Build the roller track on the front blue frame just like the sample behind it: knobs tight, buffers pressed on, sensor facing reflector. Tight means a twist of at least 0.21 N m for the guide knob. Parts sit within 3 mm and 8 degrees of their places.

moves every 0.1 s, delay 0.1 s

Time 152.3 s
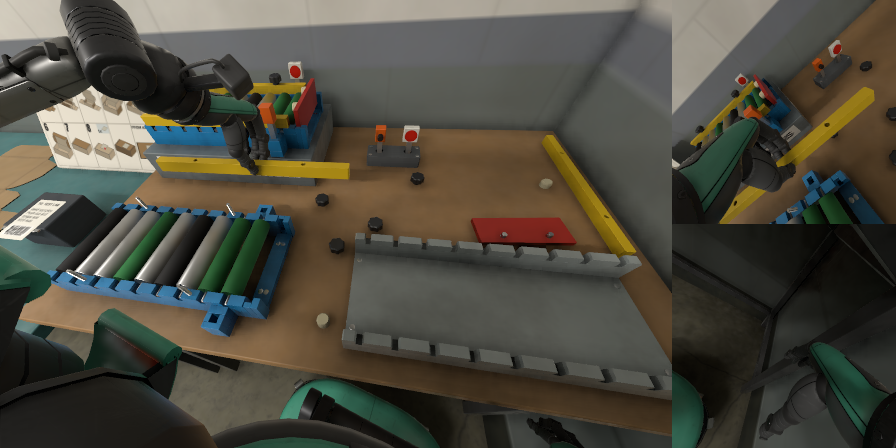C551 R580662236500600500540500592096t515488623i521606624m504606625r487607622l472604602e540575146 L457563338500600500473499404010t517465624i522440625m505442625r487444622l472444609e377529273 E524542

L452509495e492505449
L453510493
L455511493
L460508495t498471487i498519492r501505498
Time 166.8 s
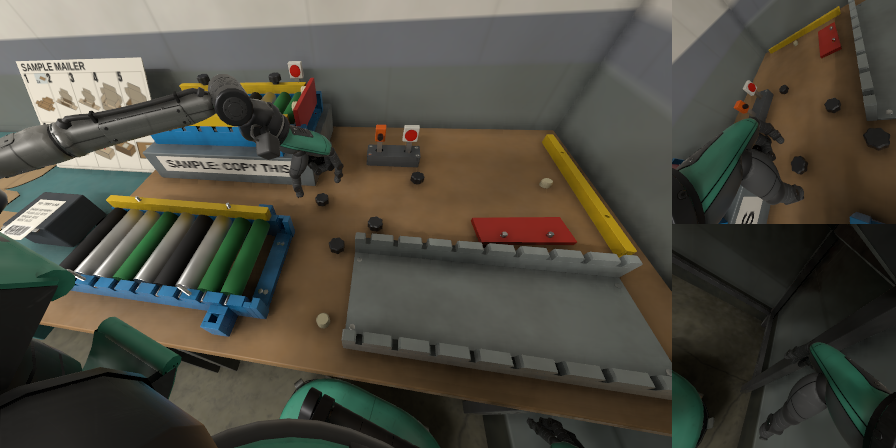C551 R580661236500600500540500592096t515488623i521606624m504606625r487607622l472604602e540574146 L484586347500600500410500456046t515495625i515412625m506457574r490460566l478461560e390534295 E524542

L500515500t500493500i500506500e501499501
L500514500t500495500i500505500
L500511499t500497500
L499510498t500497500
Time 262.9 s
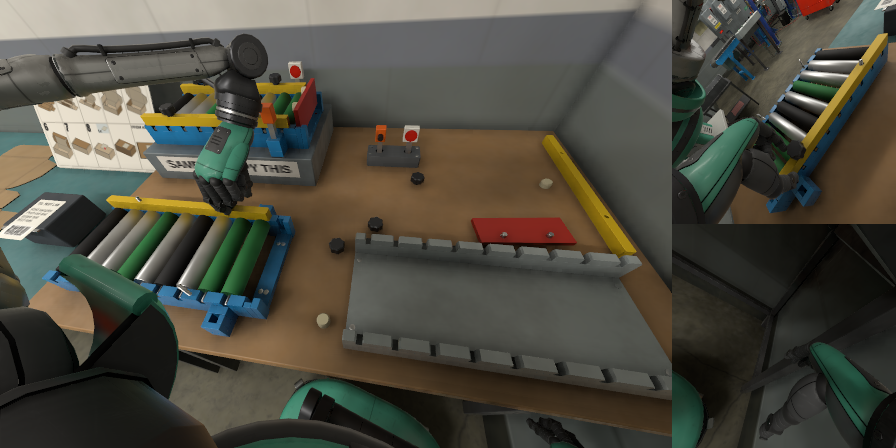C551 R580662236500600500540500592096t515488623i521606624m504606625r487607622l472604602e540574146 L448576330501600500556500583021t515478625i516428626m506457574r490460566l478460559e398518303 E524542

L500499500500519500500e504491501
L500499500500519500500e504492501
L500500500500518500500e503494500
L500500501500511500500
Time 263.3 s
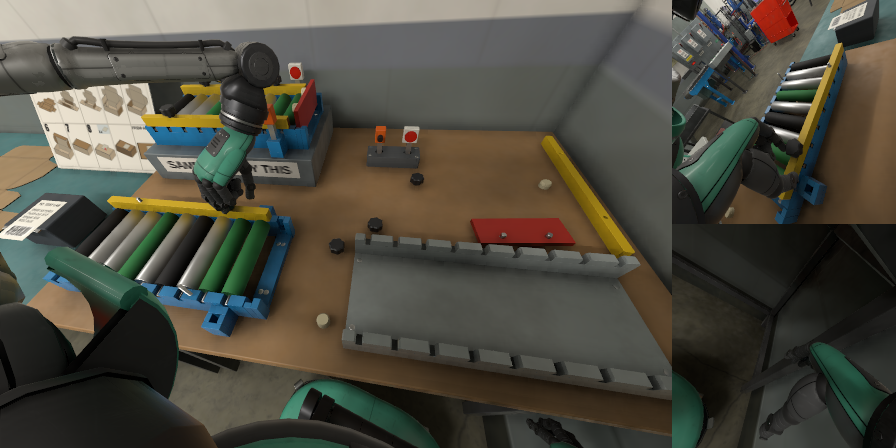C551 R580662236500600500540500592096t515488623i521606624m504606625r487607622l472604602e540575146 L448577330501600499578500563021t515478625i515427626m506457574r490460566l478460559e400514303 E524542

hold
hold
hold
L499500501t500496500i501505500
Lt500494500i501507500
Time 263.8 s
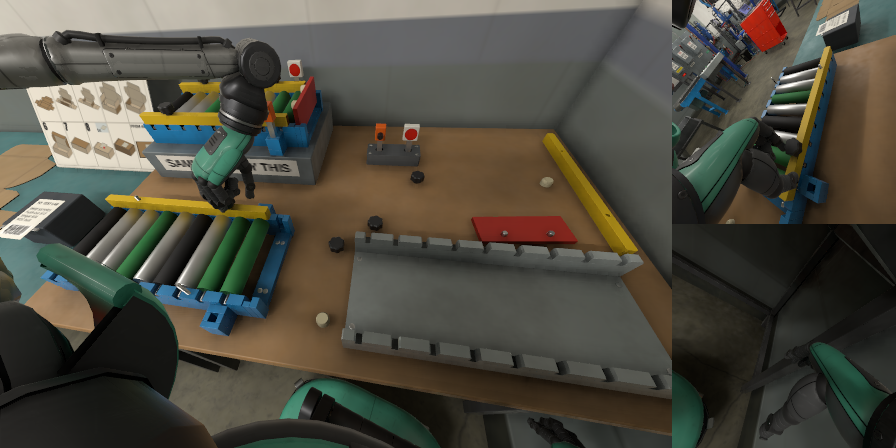C551 R580661236500600500540500592096t515488623i521606624m504606625r487607622l472604602e540574146 L448576330501600499581500558021t515478625i515427626m506457574r490460566l478460559e400512303 E524542

Lt500494500
L500500501t500495500i501508500
Lt500495500i501509499
Lt500496500i501510499
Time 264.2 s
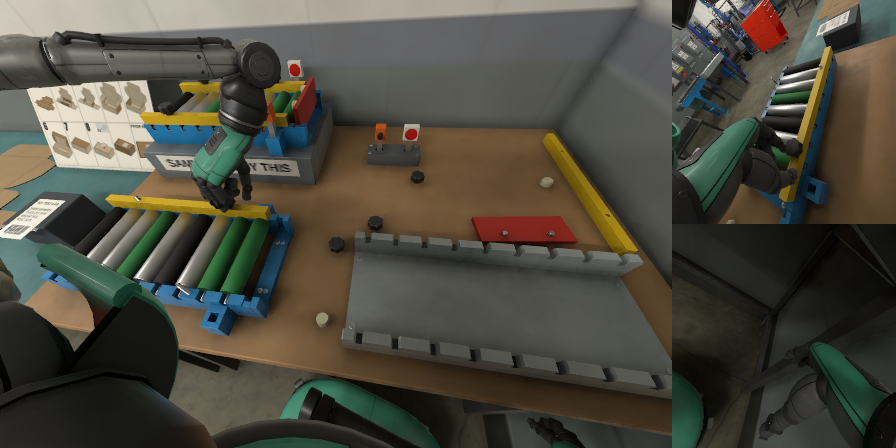C551 R580661236500600500540500592096t515488623i521606624m504606625r487607622l472604602e540574146 L448576330501600499581500558014t515472625i515429626m506457574r490460566l478460559e400513303 E524542

L500500501t499495500i501511499
Lt499495500
Lt500495500i502512499
L501500501t500495500i502513499
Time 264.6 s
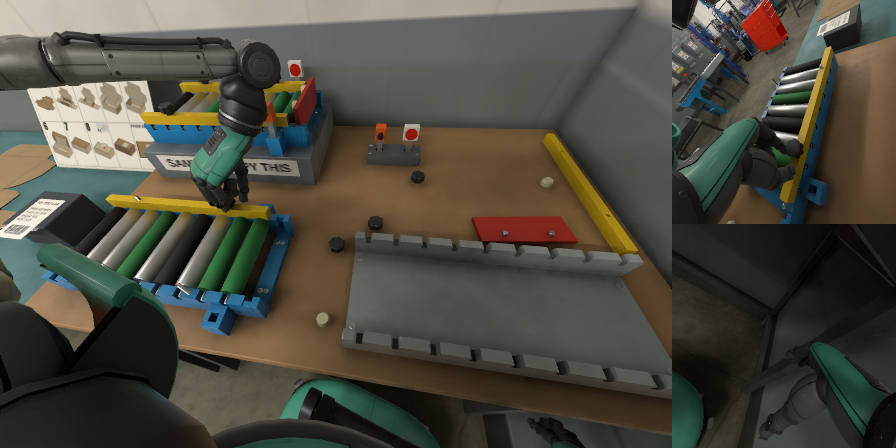C551 R580661236500600500540500592096t515488623i521606624m504606625r487607622l472604602e540574146 L448576329500600499581500558007t515466625i514432627m506457574r490460566l478460559e400513303 E524542

Lt500495500i502513499
Lt500495500i502515498
L500500501t500498499i502513497
Lt501493498i503518496m500500499r500500499
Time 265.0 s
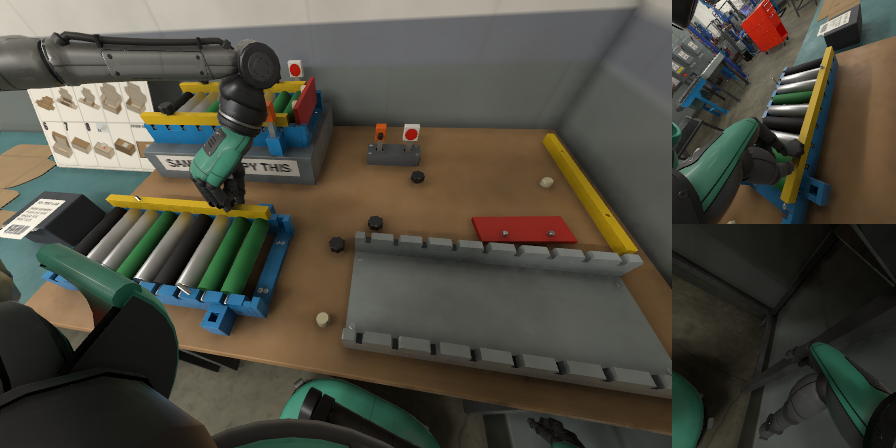C551 R580661236500600500540500592096t515488623i521606624m504606625r487607622l472604602e540574146 L448576329500600499581500558000t515460625i515436628m506457574r490460566l478460559e400513303 E524542

Lt501489496i503519494m500500497r500500497l501500498
L500500502t501487496i503517494
Lt501487495m500500497r500500497l501499497
Lm500500497r500500497
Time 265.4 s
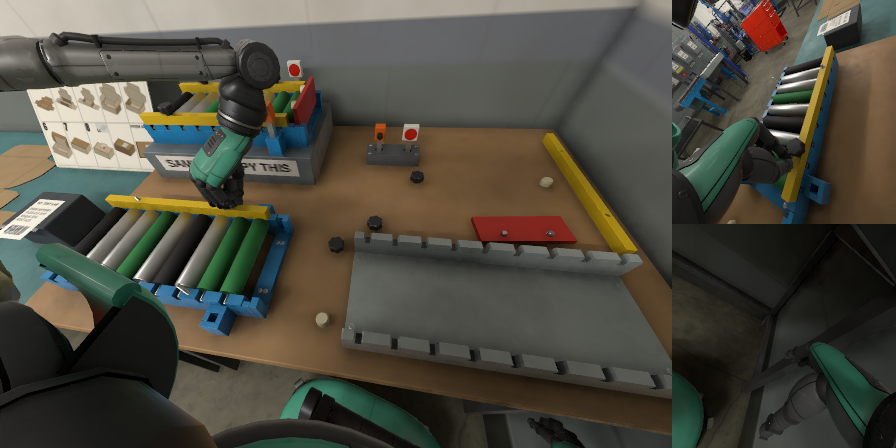C551 R580661236500600500540500592096t515488623i521606624m504606625r487607622l472604602e540574146 L448576329500600499581500558000t515457624i516448626m506457572r490460563l479460557e400513303 E524542

L499500500t501488496m500500497r500500497l500500498
Lm500500497r500500497l500500498
Lm500500497r500500497l500500498
Lt501488496i502513495m500500497l500499498
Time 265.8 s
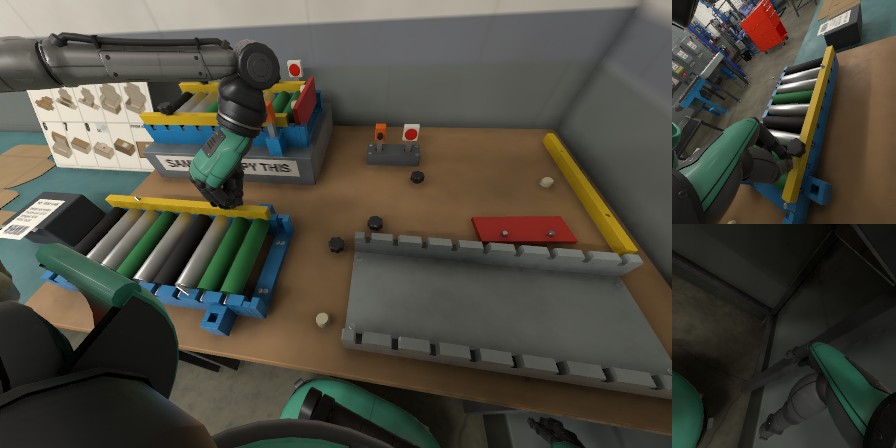C551 R580661236500600500540500592096t515488623i521606624m504606625r487607622l472604602e540574146 L448576328501600499581500558000t515458624i517448626m506457568r490460560l479460555e399513302 E524542

L500500501t501489496i502512495m500500497r500499498l500499498
Lm500499498
Lt502487495i503514495r500499499
Lm500499499r499499499l500500499
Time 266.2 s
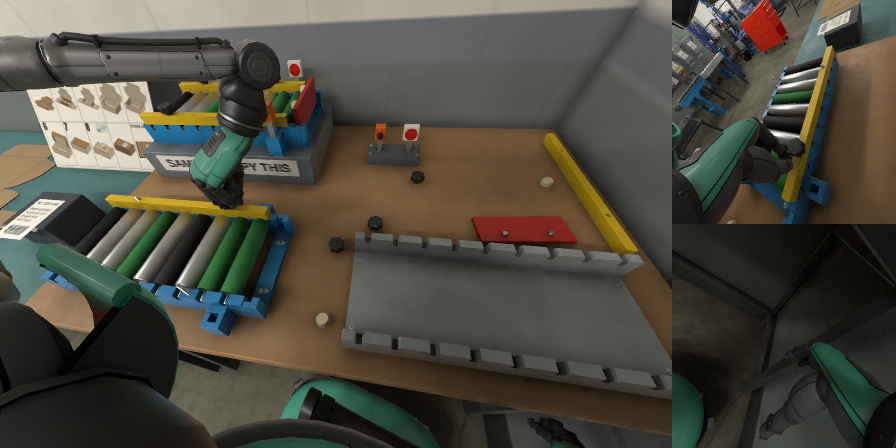C551 R580661236500600500540500592096t515488623i521606624m504606625r487607622l472604602e540574146 L448576328501600499581500558000t515458624i516448626m506456564r490459557l478459552e400513302 E524542

L499500500i502515494
Lt501489496i500514495r500499499
hold
L500500500t502488496
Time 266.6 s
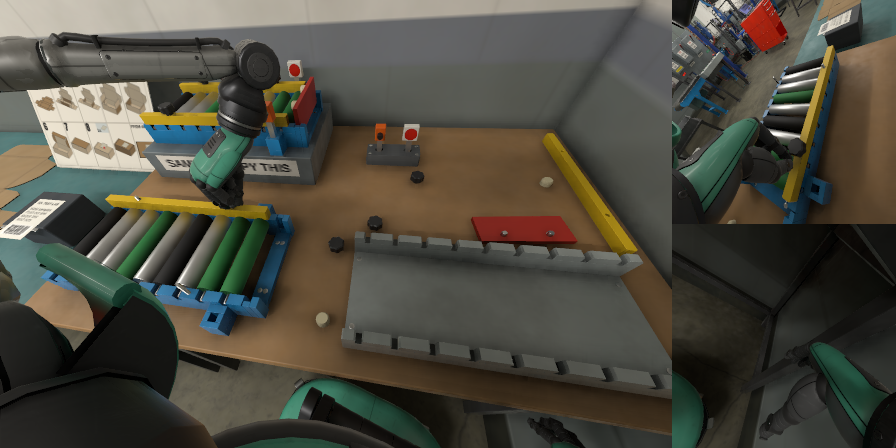C551 R580661236500600500540500592096t515488623i521606624m504606625r487607622l472604602e540574146 L448576328501600499581500558000t515458624i516448626m506455564r490458557l478459551e400513302 E524542

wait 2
Li502513495
Lt501489496
Lt502486495i503515494
Lt502485494i503517493
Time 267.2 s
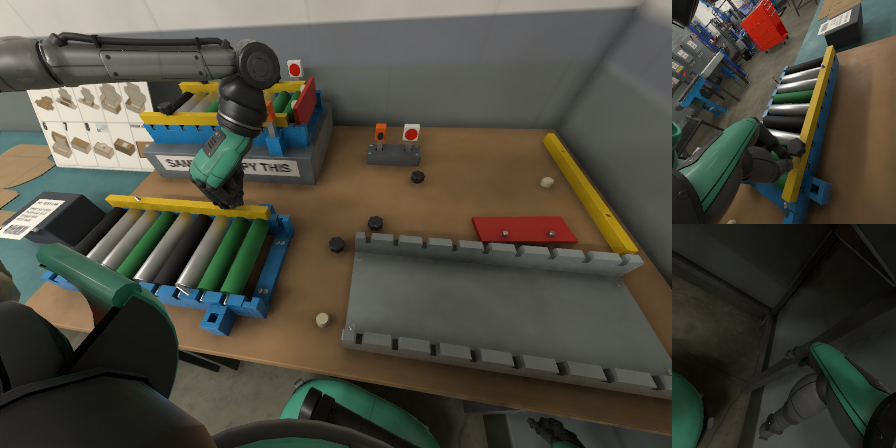C551 R580661236500600500540500592096t515488623i521606624m504606625r487607622l472604602e540574146 L448576328501600499581500558000t514458624i517448626m506455564r490458556l478459551e400513302 E524542

Lt502484494i503518493
Lt502484493i501518492
Lt502485494i501517493
hold
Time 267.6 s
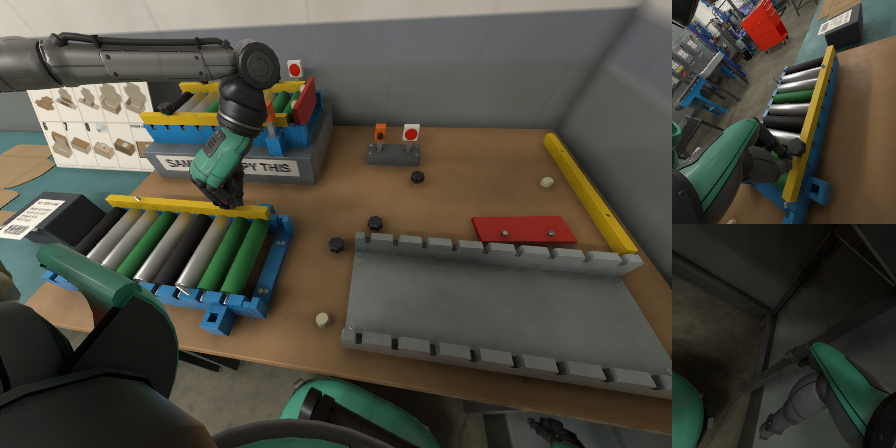C551 R580661236500600500540500592096t515488623i521606624m504606625r487607622l472604602e540574146 L448576328501600499581500558000t514457624i518449626m506455564r490458556l478459551e400513302 E524542

Li501517493
hold
Lt502487495i499515494
Lt503491497i500510496m500500501r500500501l500500501
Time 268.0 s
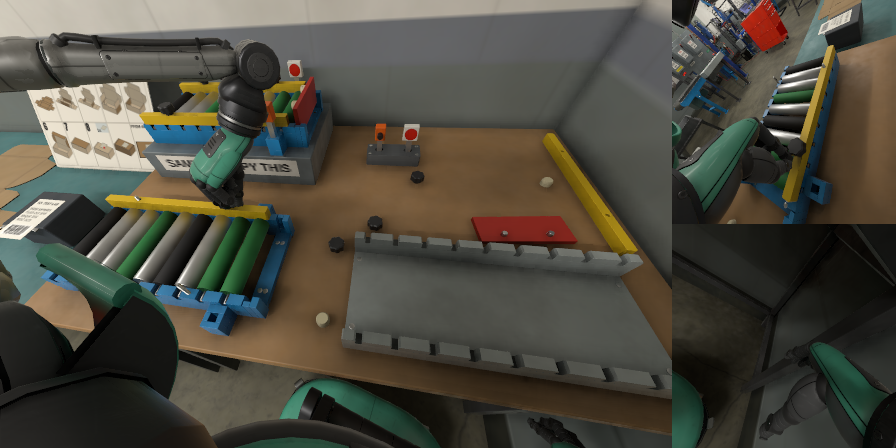C551 R580661236500600500540500592096t515488623i521606624m504606625r487607622l472604602e540574146 L448576328501600499581500558000t513457624i518449625m506455564r490458556l478459551e400513302 E524542

Lt502494499i498505498m500500502r500500502l501500502
Lt501499500i496499500m500501505r500501505l501501504
Lm500501506r500501506l501502505
Lm500501506r500501505l500502505
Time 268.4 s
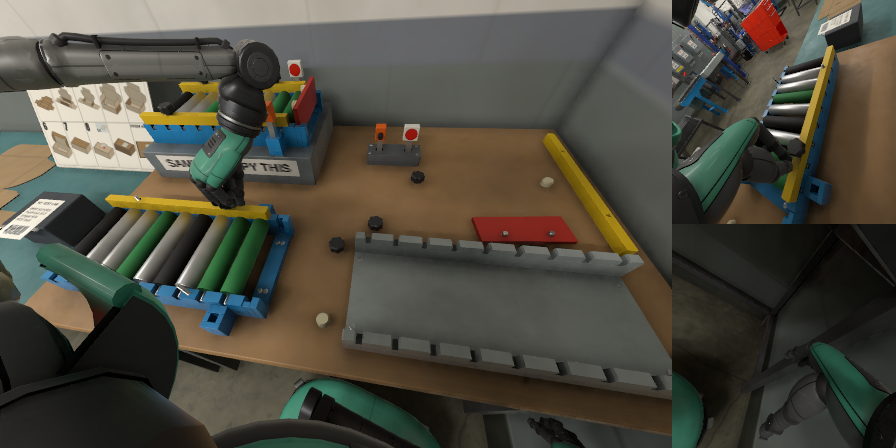C551 R580661236500600500540500592096t515488623i521606624m504606625r487607622l472604602e540574146 L448576328501600499581500558000t513460625i517449625m506456567r490459560l479459554e400513302 E524542

Lt503488496i502509497l500501502
Lt503486496i502512496m500500499r500500499l500499499
Lt503486496m500500497r500500497l501499498
Lt503488496i501511496l500500498
Lt503490497i501508497m500499498r500499498l500500498
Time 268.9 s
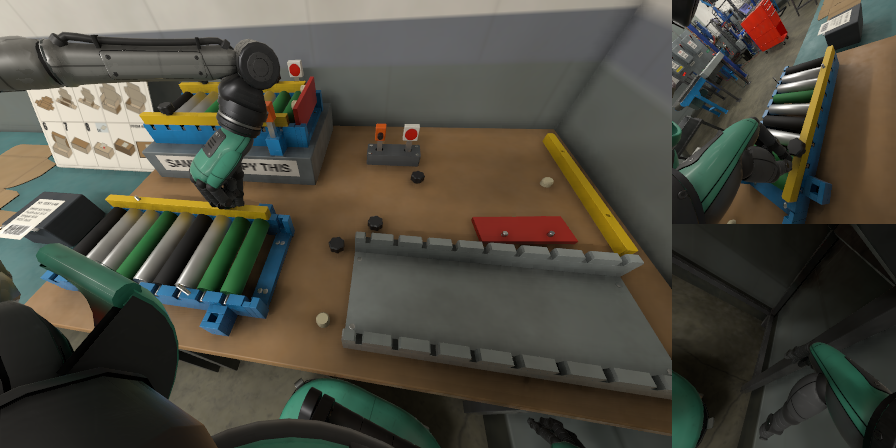C551 R580661236500600500540500592096t515488623i521606624m504606625r487607622l472604602e540574146 L448576328501600499581500558000t512458625i517450625m506457570r490459562l479460556e400513302 E524542

Lt503491497i501507497r500500499
Lt503498500i500501500m500500501r500500501l500500501
Li500499500m500501503r500501503l500500503
L500497500t503498499m500501504r500500502l500500502e501495500
L501489499t502504500i499493502m500500503r500500502l500500502e502488498
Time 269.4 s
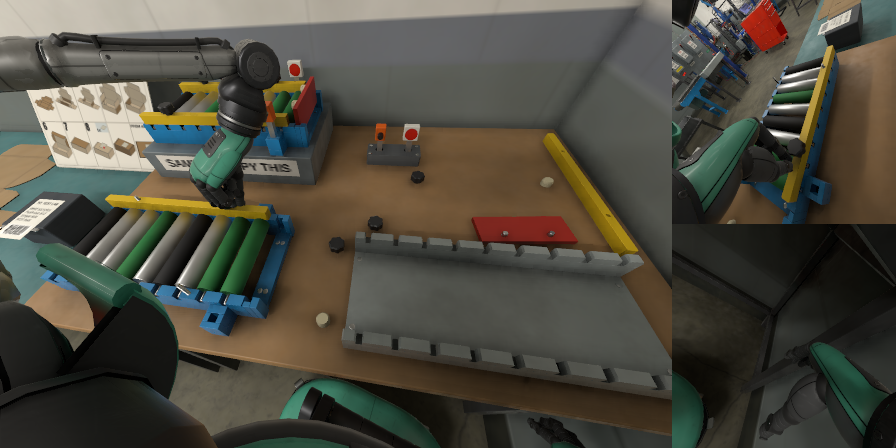C551 R580661236500600500540500592096t515488623i521606624m504606625r487607622l472604602e540574146 L448576328501600499581500558000t513460625i517449625m506457570r490459562l479460557e400513302 E524542

L501483498500499500500t502516500i498482502m500500503r500500502l500500502e503484496
L501487498500496500500t502521500i498475500m500500503r500501503l500501502e502490497
L500491500500491500500t501519499i499479499l500501502e500495498
L498495501500486500500t500511499e499498498
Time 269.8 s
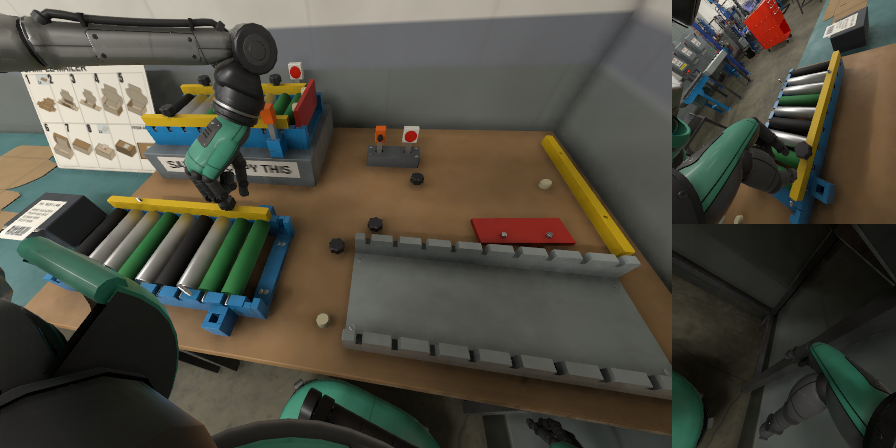C550 R580662236500600500540500592096t515488623i521606624m504606625r487607622l472604602e540575146 L448571328501600500579500562017t515476625i515431628m506457574r491460565l478461559e400509302 E524542

L497497501500483500500
L496497501500482500500
L495497502500482500500
L495498502500482500500
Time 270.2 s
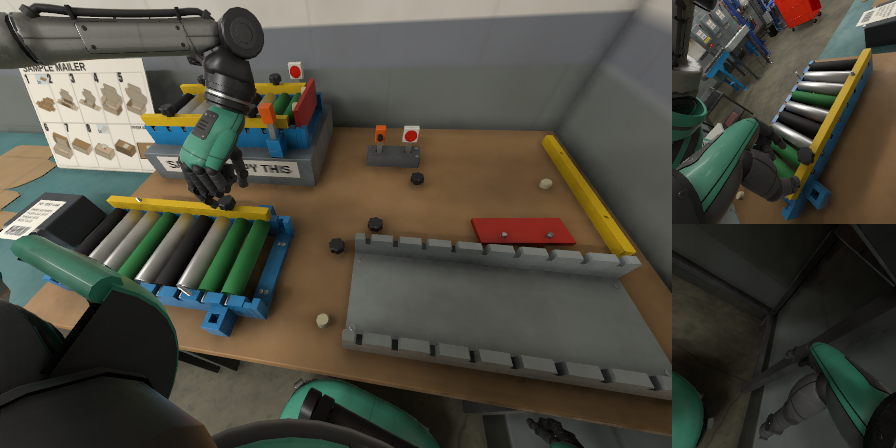C551 R580662236500600500540500592096t515488623i521606624m504606625r487607622l472604602e540575146 L447569329501600500560500580029t515484624i515423626m506457575r491460566l478461560e399509300 E524542

L495499502500482500500
L496499501500482500500
L496499501500482500500e492512497
L496499502500482501500e492515497
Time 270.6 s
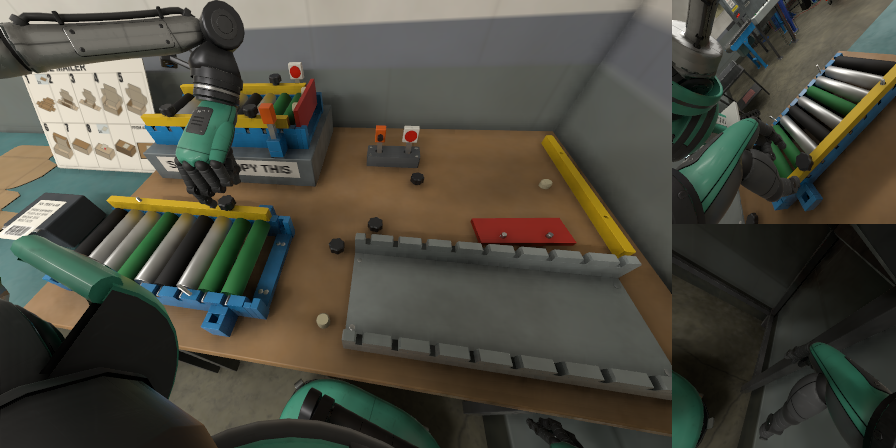C551 R580662236500600500540500592096t515488623i521606624m504606625r487607622l472604602e540575146 L445569329501600500536500593029t515484624i515423626m506457575r491460566l478461560e396512299 E524542

L496500502500482501500e492514496
L496500502500482500500e492515495
L496498502501482500500e491512493
L496500501500482500500
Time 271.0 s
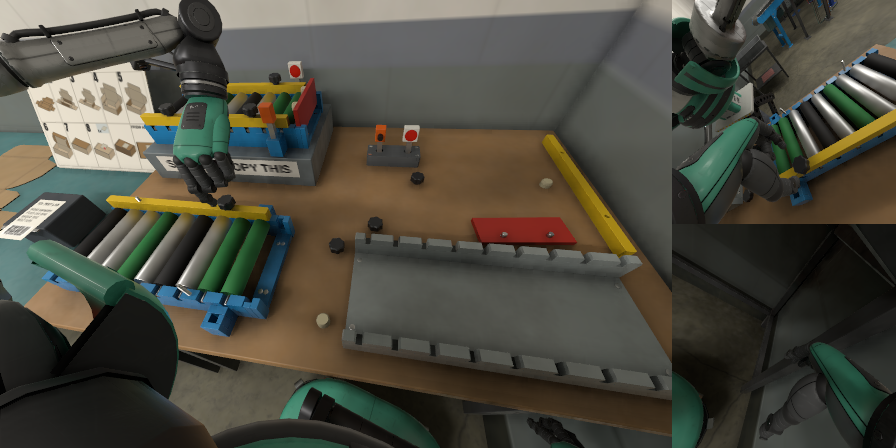C551 R580661236500600500540500592096t515488623i521606624m504606625r487607622l472604602e540574146 L443568330500600500509500600029t515484624i515423626m506457575r491460566l478461560e393518297 E524542

L497498501500482499500
L497499501500482500500
L497500501500482500500
L499500501500483500500
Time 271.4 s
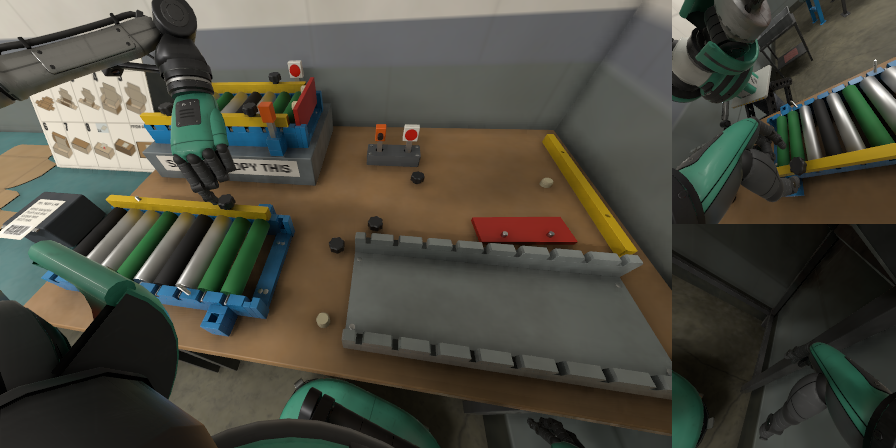C551 R580661236500600500540500592096t515488623i521606624m504606625r487607622l472604602e540574146 L442568331500600500482500598029t515484624i515423626m506457575r491460566l478461560e389522294 E524542

L500500500500482500500
L500499500500482500500
L500499500501482500500
L500500500501482500500
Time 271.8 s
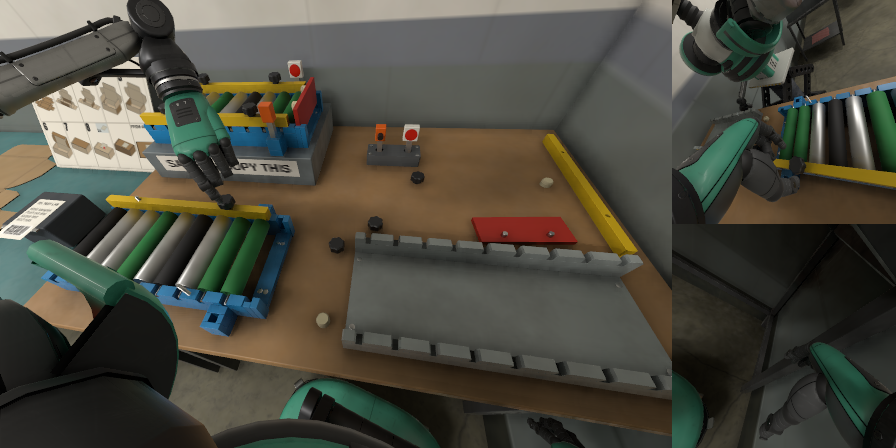C551 R580661236500600500540500592096t515488623i521606624m504606625r487607622l472604602e540574146 L442568331500600500456500590029t515484624i515423626m506457575r491460566l478461560e386526290 E524542

L500500500500482500500
L500499500500482499500
L500499500500482499500
L500500500500482500500
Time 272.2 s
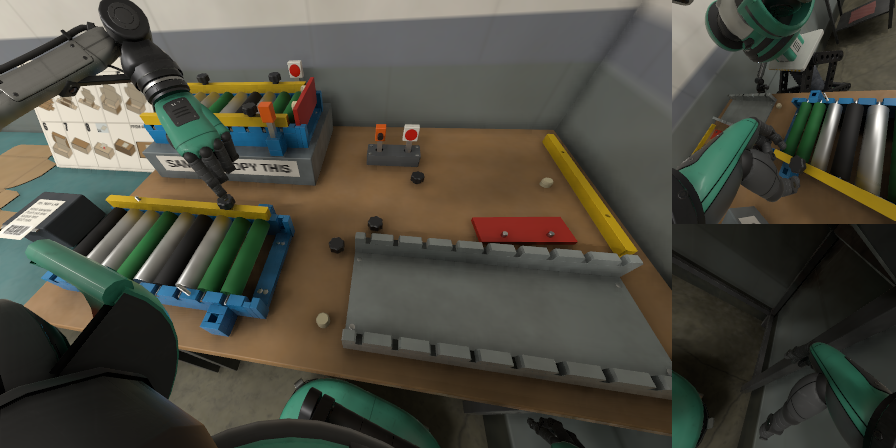C551 R580661236500600500540500592096t515488623i521606624m504606625r487607622l472604602e540574146 L442568331500600501433500574029t515484624i515423626m506457575r491460566l478461560e383531285 E524542

L500500500500482500500
L500500500500482500500
L500500500500482500500
L500500500500482500500
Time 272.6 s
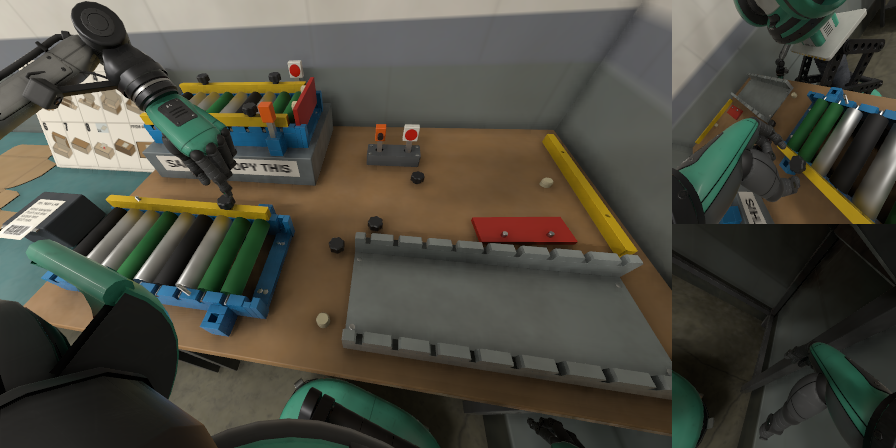C551 R580661236500600500540500592096t515488623i521606624m504606625r487607622l472604602e540574146 L442568331500600500415499553029t515484624i515423626m506457575r491460566l478461560e380537280 E524542

L500500500500482500500
L500499500500483500500
L500500500501482500500
L501500499501482500500
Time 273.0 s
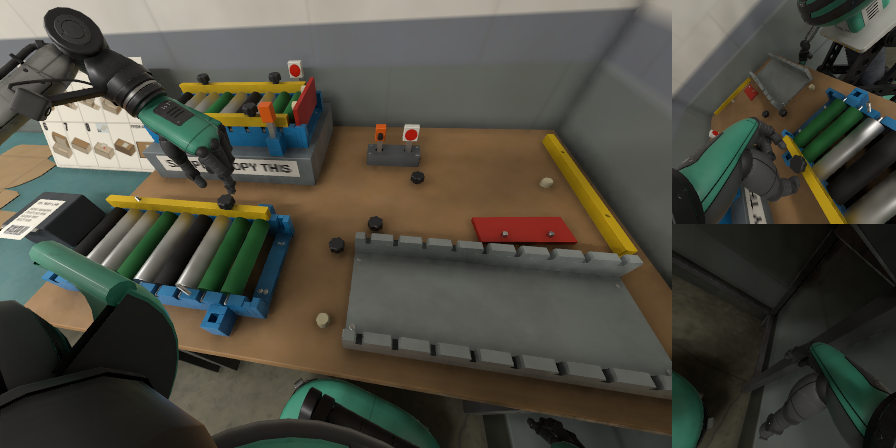C551 R580661236500600500540500592096t515488623i521606624m504606625r487607622l472604602e540574146 L442568331499600500404499529029t515484624i515423626m506457575r491460566l478461560e379542275 E524542

L500500499500482500500
L500500500500482500500
L500500500500482499500
L500501500500482499500
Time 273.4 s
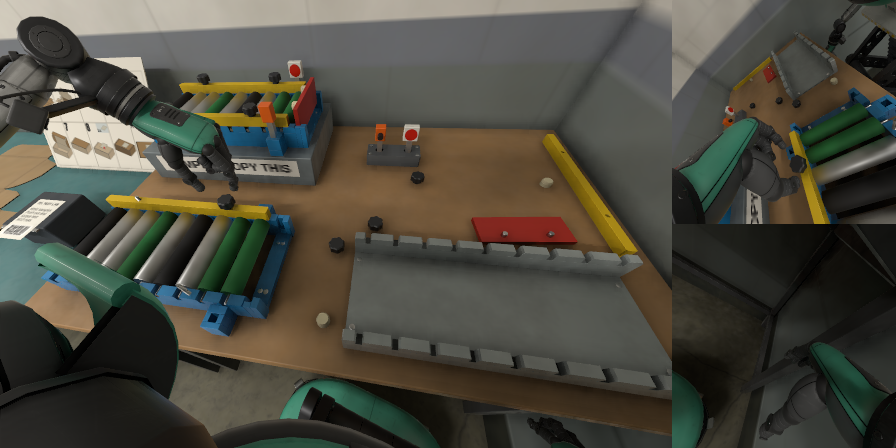C551 R580661236500600500540500592096t515488623i521606624m504606625r487607622l472604602e540574146 L442568331499600500400499501029t515484624i515423626m506457575r491460566l478461560e378546269 E524542

L500501500500482500500
L500500500500482500500e500510488
L500500500500482500500e501510488
L500501500500482500500e501508488
